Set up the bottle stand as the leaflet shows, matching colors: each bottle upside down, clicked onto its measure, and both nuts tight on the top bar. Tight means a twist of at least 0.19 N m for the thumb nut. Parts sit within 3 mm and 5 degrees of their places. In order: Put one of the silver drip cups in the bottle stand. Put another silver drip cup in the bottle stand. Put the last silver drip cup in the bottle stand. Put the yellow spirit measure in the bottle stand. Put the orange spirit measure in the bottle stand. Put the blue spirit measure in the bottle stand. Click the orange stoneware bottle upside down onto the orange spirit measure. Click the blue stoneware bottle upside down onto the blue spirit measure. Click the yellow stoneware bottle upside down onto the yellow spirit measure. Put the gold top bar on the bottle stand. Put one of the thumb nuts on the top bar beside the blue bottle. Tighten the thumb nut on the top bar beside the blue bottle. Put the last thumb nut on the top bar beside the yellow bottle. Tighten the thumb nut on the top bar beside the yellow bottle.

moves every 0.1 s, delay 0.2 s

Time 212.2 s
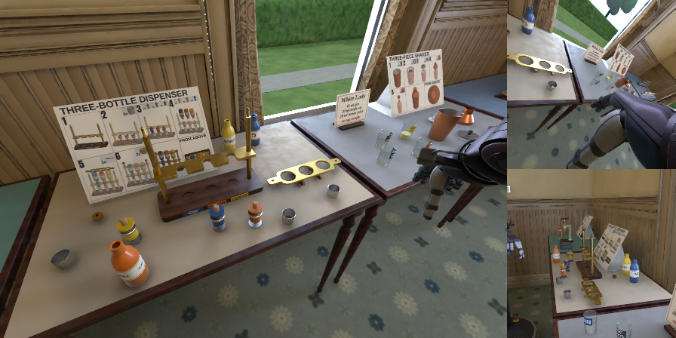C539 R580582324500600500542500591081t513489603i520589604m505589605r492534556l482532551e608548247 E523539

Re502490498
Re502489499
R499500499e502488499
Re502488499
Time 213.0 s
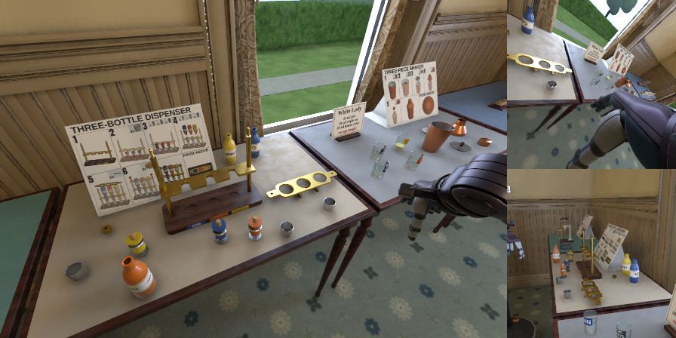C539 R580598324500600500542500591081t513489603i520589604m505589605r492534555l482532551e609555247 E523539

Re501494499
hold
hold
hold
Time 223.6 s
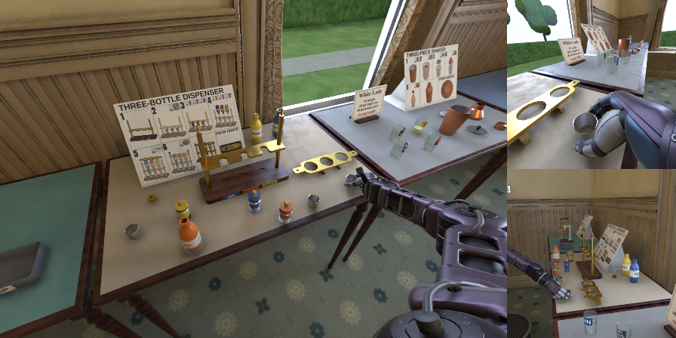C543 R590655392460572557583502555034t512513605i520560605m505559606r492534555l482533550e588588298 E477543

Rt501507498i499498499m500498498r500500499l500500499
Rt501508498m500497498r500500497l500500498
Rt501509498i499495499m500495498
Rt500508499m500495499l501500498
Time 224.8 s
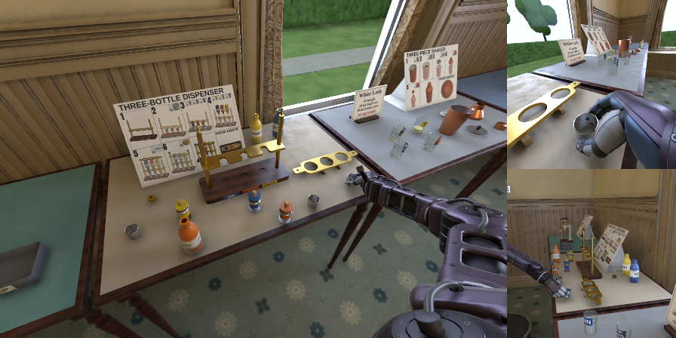C543 R589652392460572557583502555030t512514604i520557605m505557605r492535550l482534546e589586297 E477543

hold
hold
R499499499
hold
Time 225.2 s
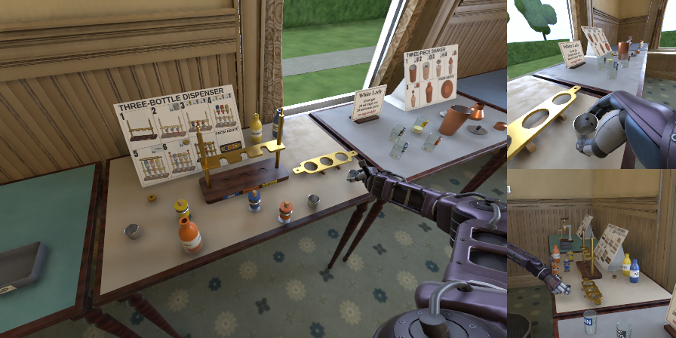C543 R590649393460572556583503555030t512514604i520557605m505557605r492535550l482534546e590583297 E477543

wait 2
R484496501500501500500
R468493503500502499500
R452490505500503499500
R445489507500503500500e488503512
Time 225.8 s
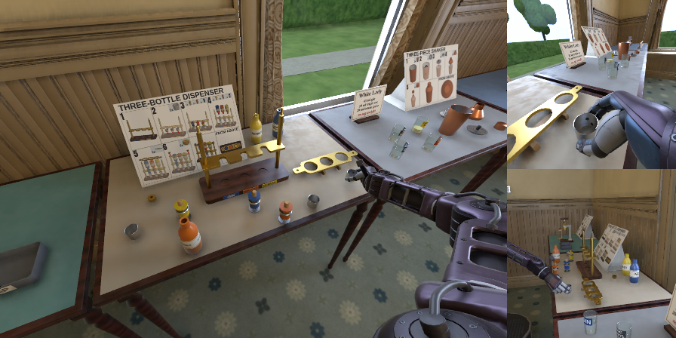C543 R586648393460572557584503555030t512514604i520557605m505557605r492535550l482534546e590583297 E477543

R441490508500503500500e482506516
R440492508500504500500e478508517
R441494507500504500500
R440496507500504500500
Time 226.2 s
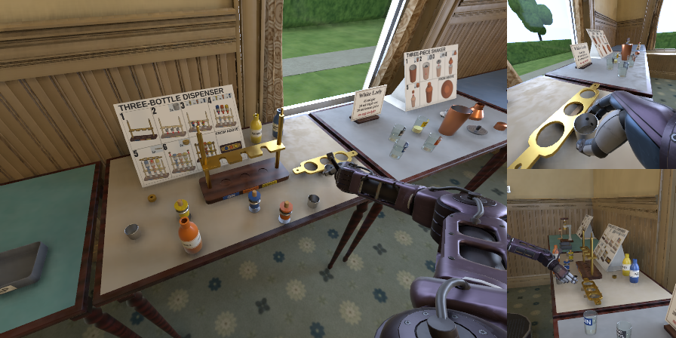C543 R565644396464573558586502551030t512514604i520557605m505557605r492535550l482534546e586584302 E477543

R440498506500503500500
R440499505500504500500
R441500503500504500500
R440500502500504500500t502508499l500500499e455511517
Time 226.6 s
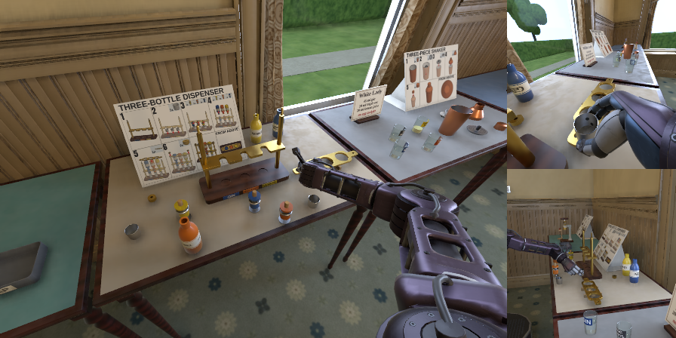C543 R541643399467573560589502546030t512514604i520557605m505557605r492535550l482534546e574590309 E477543

R441503503500504500500e450509516
R444505507e446508513
R457509513500502500500e448506509
R473510515
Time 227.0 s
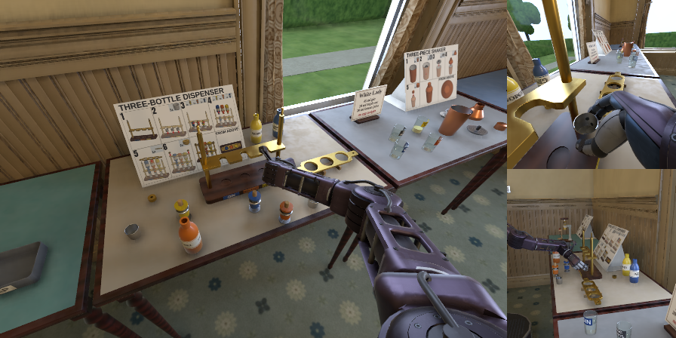C543 R518644400470573561591503541030t513514604i520557605m505556605r492535550l482534545e556595315 E477543

R488506510
hold
hold
hold
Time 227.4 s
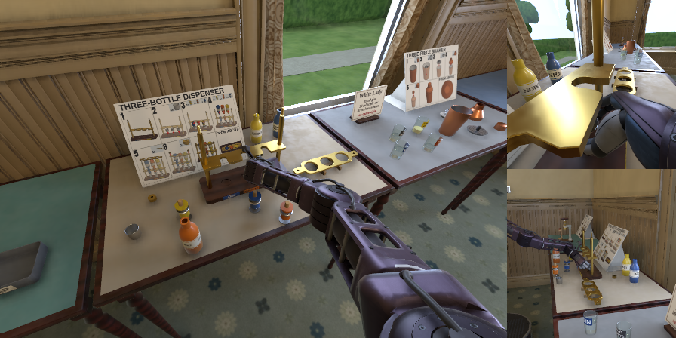C543 R508647405471573562592503540030t513514604i520557605m505556605r492535550l482534545e539596318 E477543

Rt500508499
hold
hold
hold
hold
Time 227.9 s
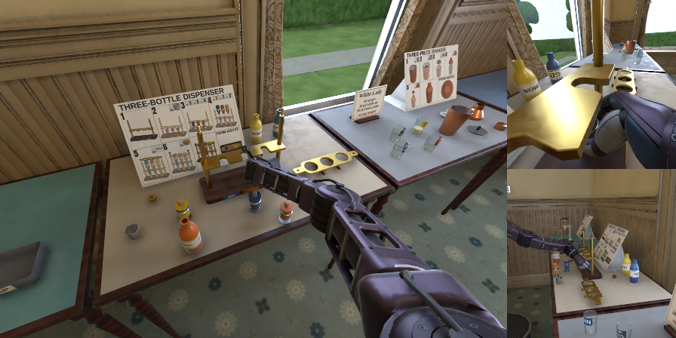C543 R508647405471573562592503540030t513514604i520557605m505556605r492535550l482534545e539596318 E477543

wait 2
R499502496
R499505495
R499507495
R499506497
R499504498
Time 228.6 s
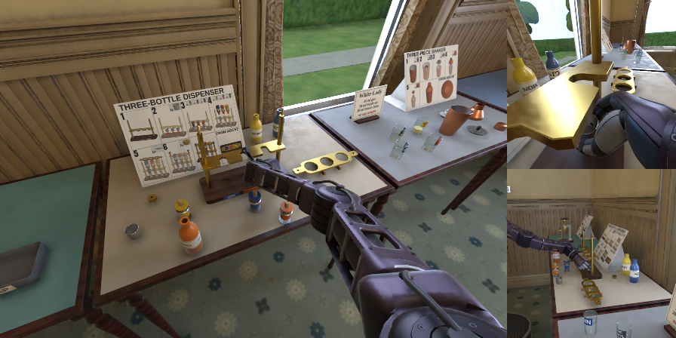C543 R508649404471573562592503540030t513514604i520557605m505556605r492535550l482534545e539597317 E477543

hold
hold
hold
Rt500504500i500498500m500498500
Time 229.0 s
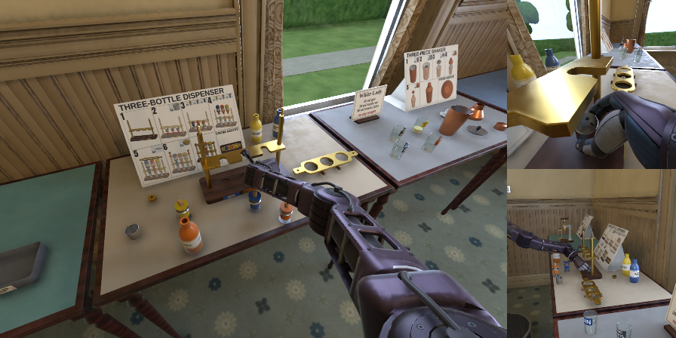C543 R508650404471573562592503540030t513514604i520557605m505556605r492535550l482534545e539598317 E477543

Rt499500500i500499500m500499500
Rt500498500i500502500m500502500
Rt500496500i500504500m500504500
Rt500490500i500514500m500515499r500500501l500500501
Rt500490500i500515500m500519499r500499502l500499503
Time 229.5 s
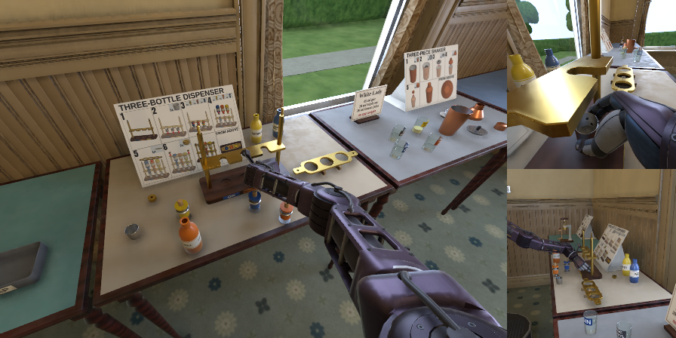C543 R508650404471573562592503540032t513513604i521558606m505558606r492535550l482534545e539598317 E477543

Rt500495500i499511500m500517499r500498503l500499503
Rm500505500r500498503l500499503
Rt500501500m500498500r500500502
Rr500500502
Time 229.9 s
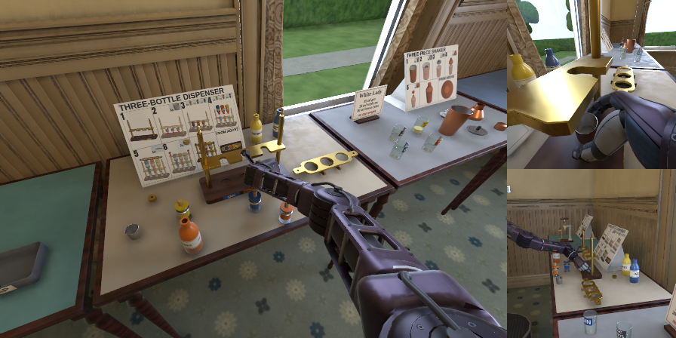C543 R508651404471573562592503540058t513504605i520573606m506576605r492534552l482533547e539598317 E477543

Rl500500501
Rr500501502
R505495494
R513487485499500501500
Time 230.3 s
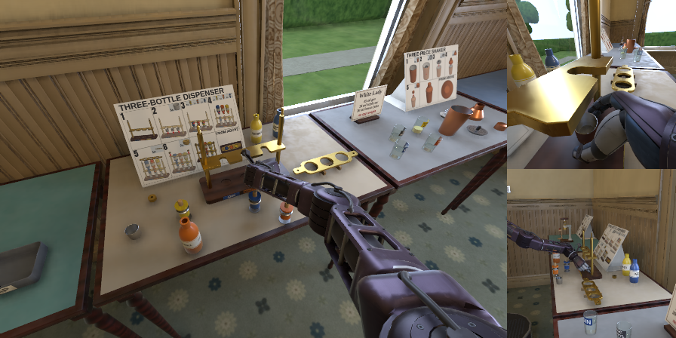C543 R508650404471573562592503540057t513505605i520574606m505574605r492533554l482533549e539598317 E477543

R526480478497498502500
R539477477494496503500
R547479477493494502500e563479488
R549483474494493501500e562476483
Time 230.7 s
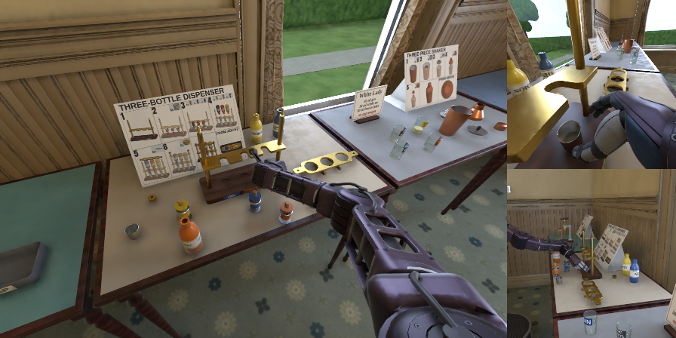C543 R515645398469574559591505541057t513505605i520574606m505574605r492534556l482533550e550597316 E477543

R547490468496493499500e558478477
R544495462499493497500e553480472
R541498457501494496500
R537499454502494495500
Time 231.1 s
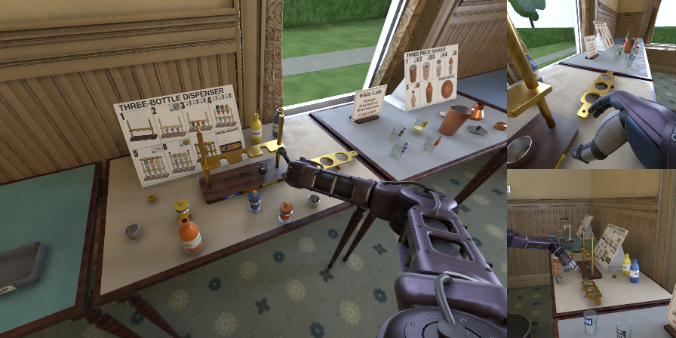C543 R534640387464578551587509548056t513505605i520574606m505574605r492534556l482533550e574589309 E477543

R534501453502495496500
R531502454501497497500
R523508465
R511518482
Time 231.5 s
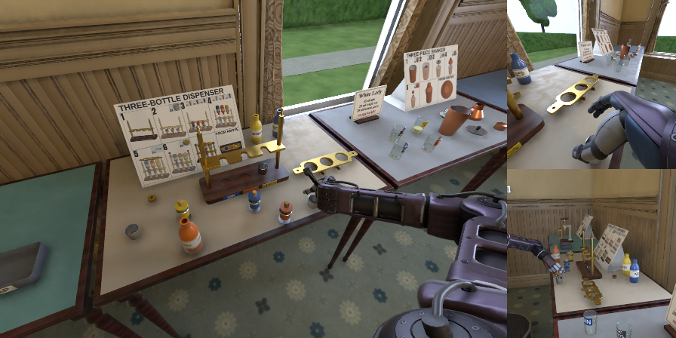C543 R549640369465578551584502554056t513505605i520574606m505574605r492534556l482533550e591581297 E477543

R502520495
R499512500
hold
hold
